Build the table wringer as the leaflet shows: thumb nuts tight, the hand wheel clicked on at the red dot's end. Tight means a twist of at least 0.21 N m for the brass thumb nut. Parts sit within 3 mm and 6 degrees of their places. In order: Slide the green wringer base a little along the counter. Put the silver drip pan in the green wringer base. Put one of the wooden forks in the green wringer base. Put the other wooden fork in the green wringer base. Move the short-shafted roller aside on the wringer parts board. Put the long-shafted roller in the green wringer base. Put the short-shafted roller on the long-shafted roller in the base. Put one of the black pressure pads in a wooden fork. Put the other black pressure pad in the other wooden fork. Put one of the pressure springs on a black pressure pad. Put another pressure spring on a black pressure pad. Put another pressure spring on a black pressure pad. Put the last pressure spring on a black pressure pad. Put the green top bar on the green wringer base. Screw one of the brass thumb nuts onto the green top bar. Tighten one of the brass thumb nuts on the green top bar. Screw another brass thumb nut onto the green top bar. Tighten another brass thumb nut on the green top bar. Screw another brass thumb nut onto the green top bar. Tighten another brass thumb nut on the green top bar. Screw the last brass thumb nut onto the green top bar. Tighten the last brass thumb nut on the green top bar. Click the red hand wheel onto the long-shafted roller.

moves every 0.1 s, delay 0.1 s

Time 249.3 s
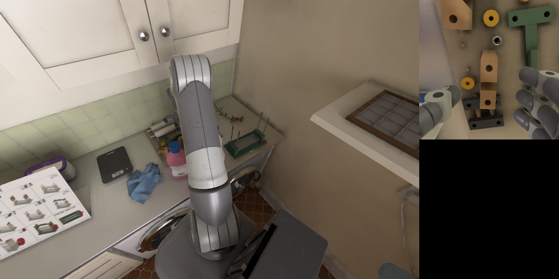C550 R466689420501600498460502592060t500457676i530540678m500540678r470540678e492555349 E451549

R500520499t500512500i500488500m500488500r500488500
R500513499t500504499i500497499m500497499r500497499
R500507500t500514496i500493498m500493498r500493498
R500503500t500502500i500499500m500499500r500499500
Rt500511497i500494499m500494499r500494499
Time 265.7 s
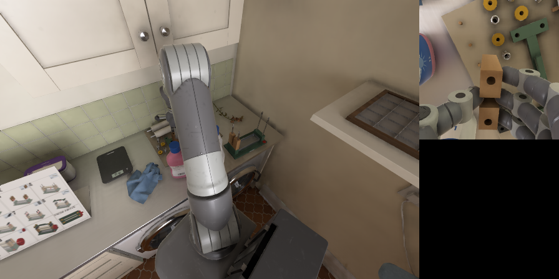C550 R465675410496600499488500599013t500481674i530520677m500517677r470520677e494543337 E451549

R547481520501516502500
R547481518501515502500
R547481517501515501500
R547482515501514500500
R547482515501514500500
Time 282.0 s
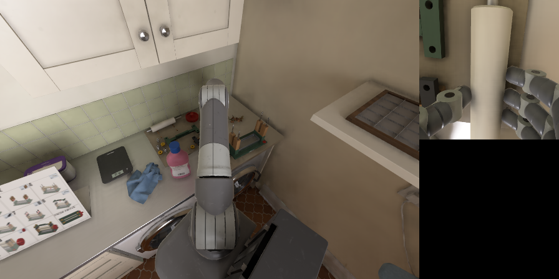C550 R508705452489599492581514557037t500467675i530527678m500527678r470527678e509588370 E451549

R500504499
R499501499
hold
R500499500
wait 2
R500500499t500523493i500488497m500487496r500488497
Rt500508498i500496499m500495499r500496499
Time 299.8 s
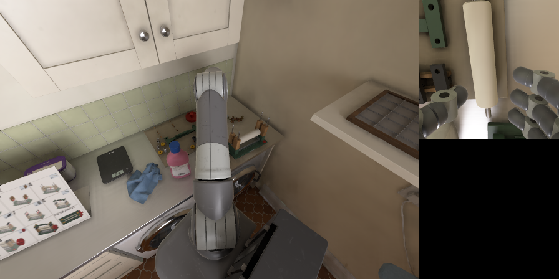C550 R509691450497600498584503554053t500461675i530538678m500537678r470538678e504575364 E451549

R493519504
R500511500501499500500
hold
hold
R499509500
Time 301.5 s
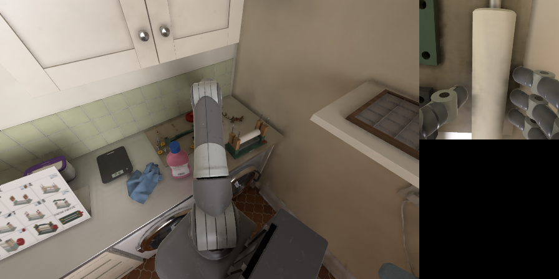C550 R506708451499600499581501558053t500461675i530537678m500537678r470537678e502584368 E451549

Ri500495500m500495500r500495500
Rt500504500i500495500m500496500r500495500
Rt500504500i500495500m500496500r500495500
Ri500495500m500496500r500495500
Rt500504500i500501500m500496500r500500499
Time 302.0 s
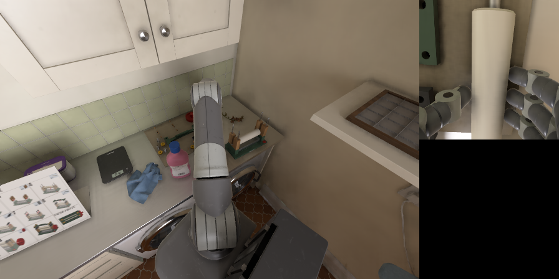C550 R506707451499600499581501558041t500466676i530531678m500530678r470531678e502584368 E451549

Rt500504499i500497499m500498499r500497499
Rt500516496i500491498m500493498r500491498
Rt500526491i500484496m500487496r500485496
Rt500529489i500483495m500485496r500483495
Rt500529489i500482495m500484496r500482495
hold
R500497500
R500494500
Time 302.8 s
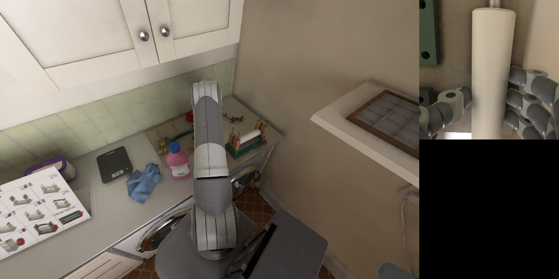C550 R506708451499600499581501558037t500469675i530529678m500529678r470529678e502584368 E451549

R500488500
R500482500
R500474500
R500472499
R499481499
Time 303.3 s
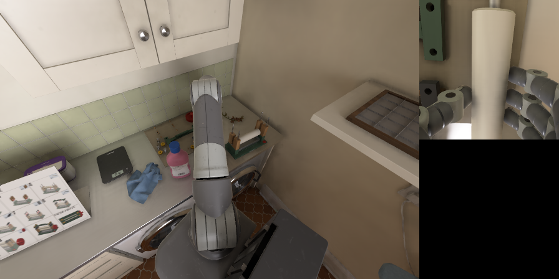C550 R506699451499600500581501558037t500469675i530529678m500529678r470529678e502578365 E451549

hold
hold
hold
hold
hold
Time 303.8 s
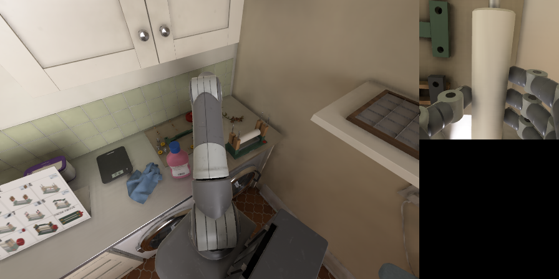C550 R506696451499600499581501558037t500469675i530529678m500529678r470529678e502577365 E451549

R508490499500506500500e506494498
R516481497500514500500
R525472494500521500500
R530467493500525500500
R533463493500528500500
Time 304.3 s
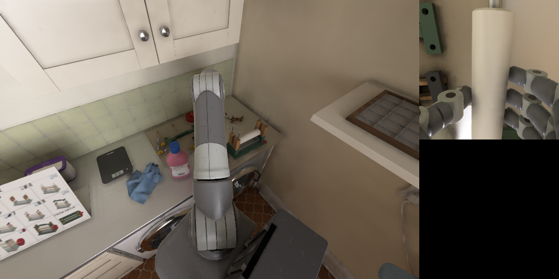C550 R514688450499600499593501537037t500469675i530529678m500529678r470529678e505571362 E451549

R534463491499529500500
R535463491499530500500
R536463491499530500500
R536463488499529500500
R536464485499530500500
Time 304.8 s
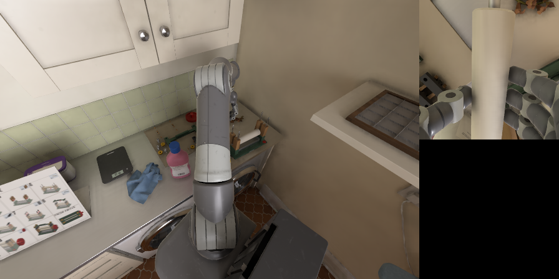C550 R533668445498600499598502481037t500469675i530529678m500529678r470529678e509562356 E451549

R536467482500530500500
R536470478500529499500
R535476472500528499500
R533484467501527499500
R531494463501525499500
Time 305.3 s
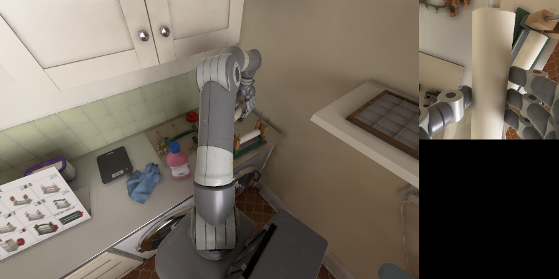C550 R553653433498600501572502431037t500469675i530529678m500529678r470529678e511552348 E451549

R526504465500522499500e502486485
R516520478500513499500e503497496
R506532493500504499500e501507507
R500537500e501512512
R499535500e501512512
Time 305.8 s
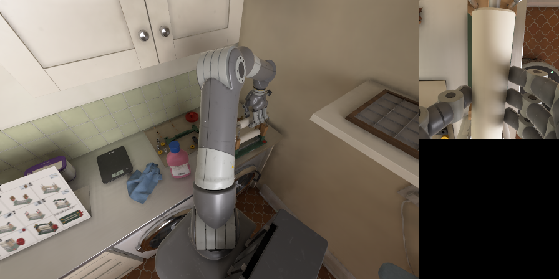C550 R562663422500600502551502414037t500469675i530529678m500529678r470529678e512552347 E451549

R500528499e502510510
R500519499e502507507
R500510499e501504504
Re500501501
hold
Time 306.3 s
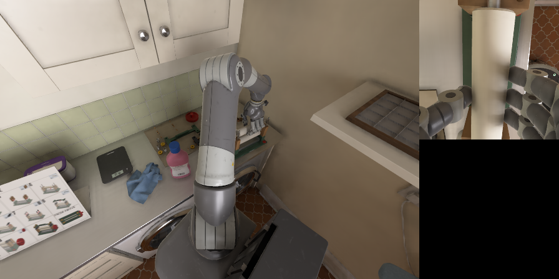C550 R562676422500600502551502414037t500469675i530529678m500529678r470529678e513555351 E451549

hold
R499500500500500499500
R499501500
R499502499
R500502499
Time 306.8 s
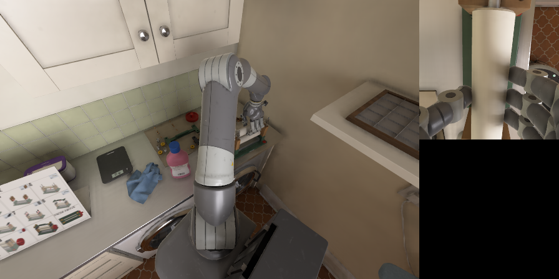C550 R562676422501600502551501414037t500469675i530529678m500529678r470529678e512556351 E451549

R500503499
R500503500
R500503500
R500503500
hold
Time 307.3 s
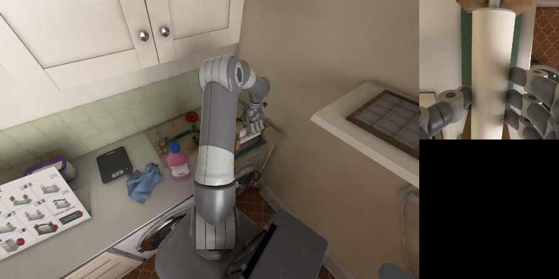C550 R562679422501600502552501414037t500469675i530529678m500529678r470529678e513557352 E451549

hold
hold
R500504499
R500509499
R500511500
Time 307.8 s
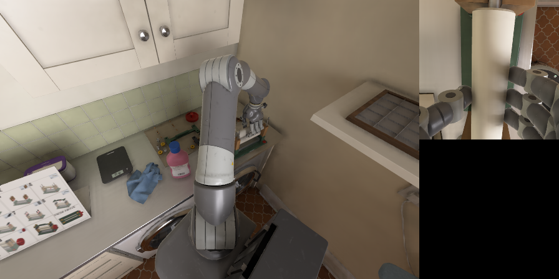C550 R562681422501600502551501414037t500469675i530529678m500529678r470529678e513558353 E451549

R500508500
R499504499
hold
hold
hold
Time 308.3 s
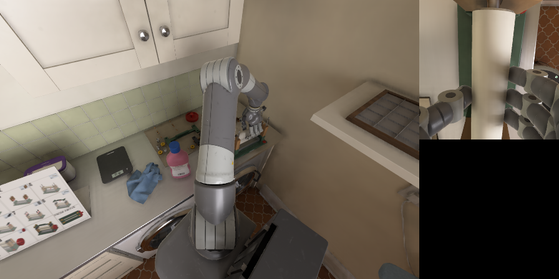C550 R562685422501600502551501414037t500469675i530529678m500529678r470529678e513559354 E451549

R500500500t500522493i500486496m500487497r500487497
Rt500507498i500495499m500496499r500496499
Rt500499500i500501500m500501500r500501500
Rt500498500i500502500m500502500r500502500
Rt500497500i500503500m500503500r500503500
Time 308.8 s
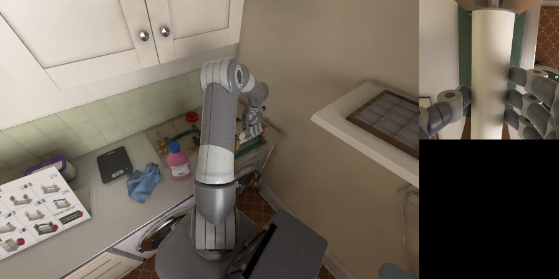C550 R562685422501600502551501414041t500467675i530531678m500531678r470530678e513559354 E451549

Rt500497500i500504500m500504500r500504500
Rt500487500i500512500m500512500r500512500
Rt500480501i500519500m500519500r500519500
Rt500480501i500520500m500520500r500520500
Rt500486500i500513499
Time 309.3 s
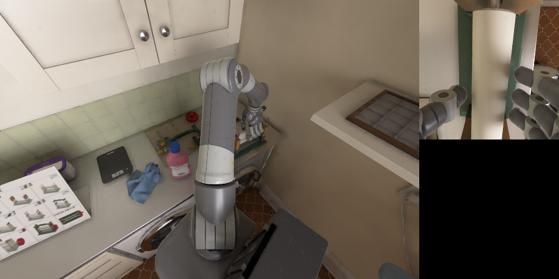C550 R562685422501600502551501414070t500452676i530546679m500546678r470546678e513559354 E451549

hold
hold
R500498500i500501500
R500489500
R498477501500501500500
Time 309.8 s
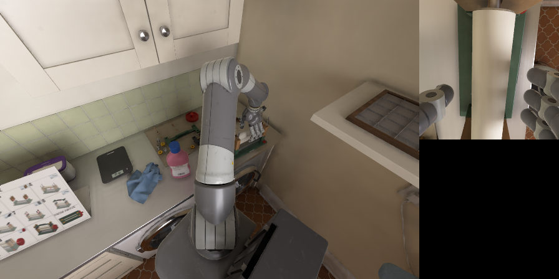C550 R562684422501600502551501414090t500443676i530555678m500555678r470555678e513558353 E451549

R493467503498503501500
R487461507496505503500
R479460511495507505500
R473461514494509506500
R467466516494510507500
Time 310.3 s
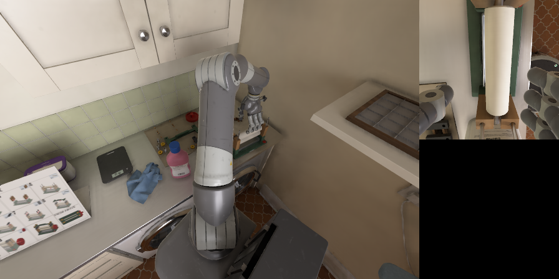C550 R555664426496600497543499410090t500442676i530555678m500555678r470555678e509555351 E451549

R462474518495509507500e498507506
R457488519496508507500e496508507
R454500518498508506500
R454511516500506504500
R455517513
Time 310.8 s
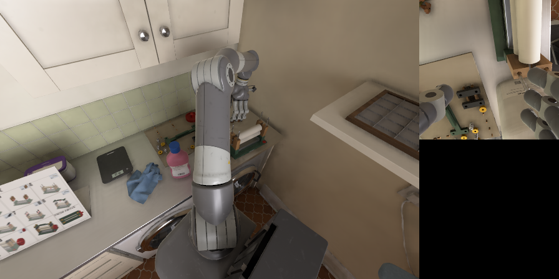C550 R532656435484598492528497404090t500442676i530555678m500555678r470555678e504559354 E451549

R455521509501500500500
R455524505502498499500
R456526499502495498500
R458527495503493497500
R459527490503491495500
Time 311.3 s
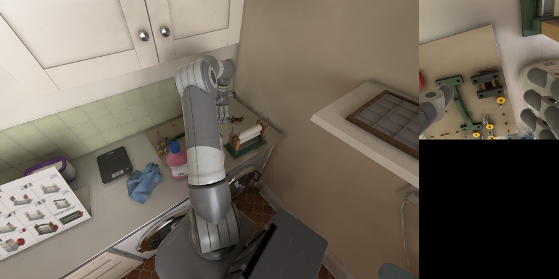C550 R507670438486599494532499405090t500442676i530555678m500555678r470555678e491562354 E451549

R460527486503489494500
R462528483504488494500
R465530480504488495500
R470531480504489495500e480498489
R477531482504490496500e484500493
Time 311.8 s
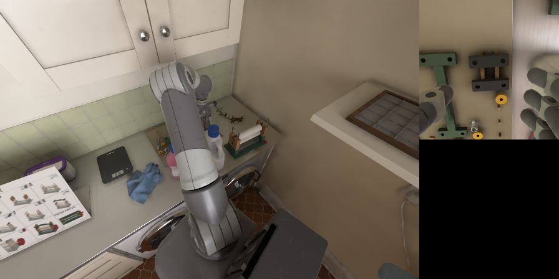C550 R487686429497600499552501414090t500442676i530555678m500555678r470555678e477560348 E451549

R487526489502494498500e489505499
R495520495e495507504
R499512499
hold
hold
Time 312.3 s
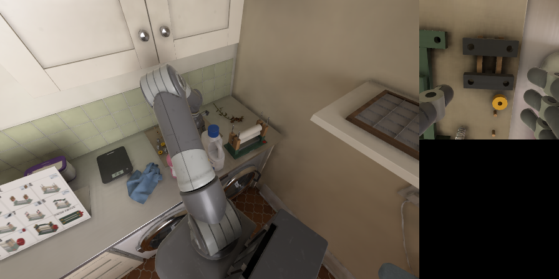C550 R482697425499600501558501418090t500442676i530555678m500555678r470555678e473563349 E451549

hold
R500510500
R500520500
R500523500
R500520500
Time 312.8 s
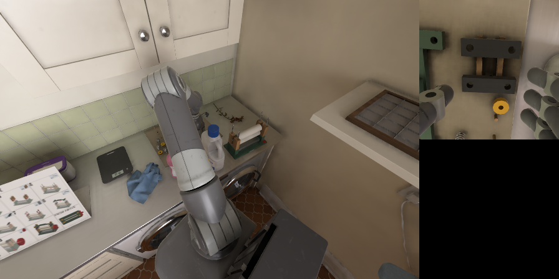C550 R482703425500600501558501418090t500442676i530555678m500555678r470555678e473567352 E451549

R500514499
R500507500
R500503500
hold
hold
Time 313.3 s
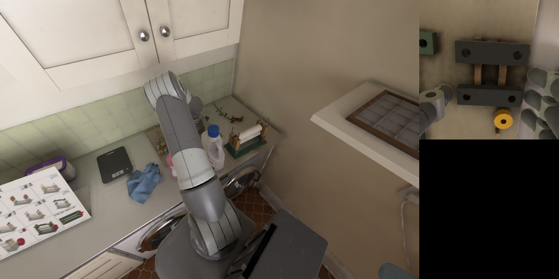C550 R482708425499600501558501418090t500442676i530555678m500555678r470555678e473569353 E451549

hold
Rt500505500i500495500m500492500r500495500
Rm500490500
Rt500505500i500495500m500495500r500495500
Rt500505500i500495500m500496500r500495500
Rt500501500i500495500r500495500
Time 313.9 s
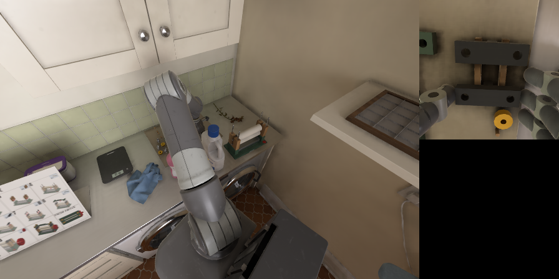C550 R482708425499600501558501418078t500447676i530550678m500548678r470550678e473569353 E451549

Rt500505500i500498500r500498500
Rt500517498i500493499m500491499r500493499
Rt500529495i500488498m500484498r500488498
R500499500t500530494i500487498m500481497r500487498
R500496500t500525495i500488499m500477497r500488499
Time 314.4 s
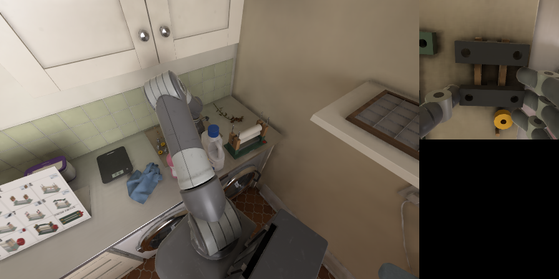C550 R482708425499600501558501418074t500457675i530537676m500554678r470537677e473569353 E451549

R500492499t500516497i500495500m500476498r500495500
R500487499t500509499i500501501m500478499r500501501
R500481499t500504500i500506501m500481499r500506501
R500475499t500503500i500507501m500482499r500507501
R500479500t500502500i500506501m500484499r500506501
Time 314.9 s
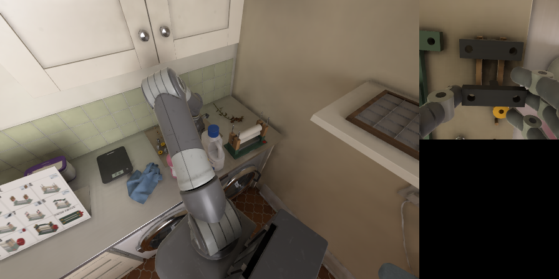C550 R482699425499600501558501418075t500454676i530537677m500553679r470537677e473564350 E451549

R500489501t500503500m500486499
Rt500503499i500503500m500488499r500503500
R500500500i500502500
Rt500503500i500502500r500502500
R504496503m500490499
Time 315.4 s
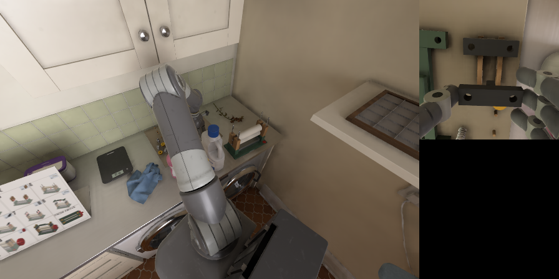C550 R482697425499600501558501418076t500451676i530541678m500550679r470542678e473563349 E451549

R510491509
R517484516500500501500t500506499
R524478520t500509499i500498500m500488499r500498500
R529472522501500501500t500510499m500487499
R531469520501501502500t500509499m500489499
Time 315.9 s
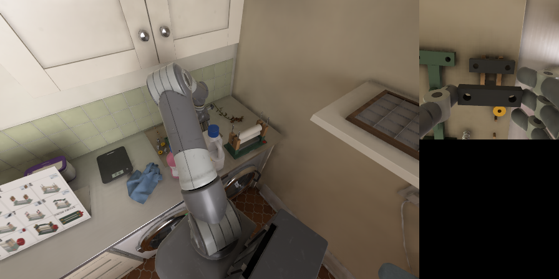C550 R492687434498600502558502418075t500451676i530541678m500549678r470541678e480562351 E451549

R532467516501501502500t500507499
R534467511t500506500i500501500m500490499r500501500e524490499
R534466504501501501500t500505500e523486494
R534465495501502501500i500502500m500491499
R532466486501502501500r500501500
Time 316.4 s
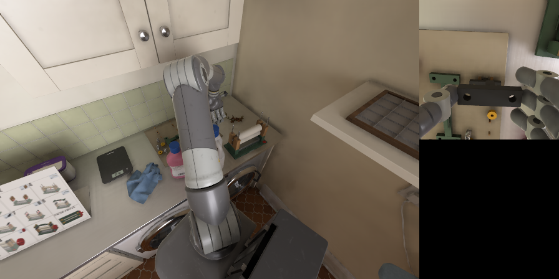C550 R511668438496600504556505417076t500450676i530541678m500549678r470541678e491555349 E451549

R531467480500502500500t500505499
R532470475t500506499
R531474472499502499500t500507499i500499500m500490499
R531480468498502499500r500499500
R531486465497502498500
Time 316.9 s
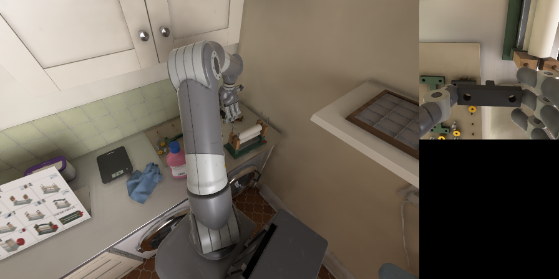C550 R528652424496600504553505415075t500450676i530542678m500549678r470542678e498543337 E451549

R529496466497502498500
R526506469497502498500t500506500r500501500
R519513477t500505500i500501500m500491499
R509517489
R502514496
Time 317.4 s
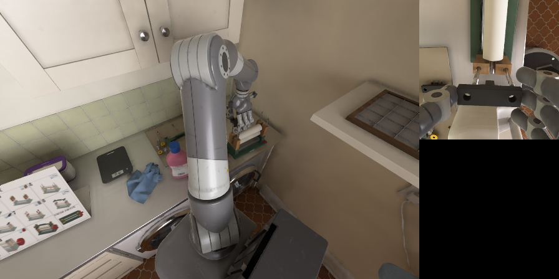C550 R540656410499600501551501414076t500450676i530542678m500549678r470542678e501539332 E451549

Rt500507499i500499500m500490499r500499500
R500501500t500508499m500489499
Rt500509499
Rt500508500
Rt500506500m500490499
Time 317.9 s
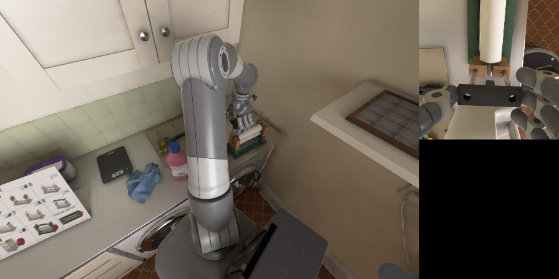C550 R540658410499600500551501414075t500450676i530541678m500549678r470541678e501540333 E451549

Ri500501500m500491499r500501500
R500500500t500505499
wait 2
Rt500507500m500490499
Ri500499500r500499500
hold
R500502500
R500503499
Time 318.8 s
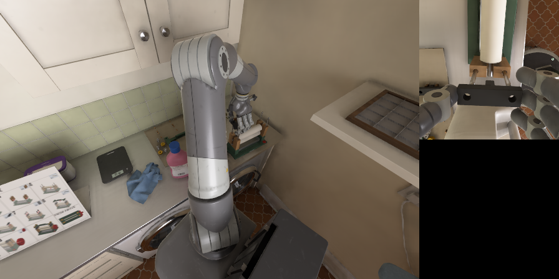C550 R540658410499600500551501414075t500450676i530541678m500549678r470541678e500540333 E451549

R500503499
R500502499t500506499i500501500r500501500
R500502499m500491499
R500502500
R500503500
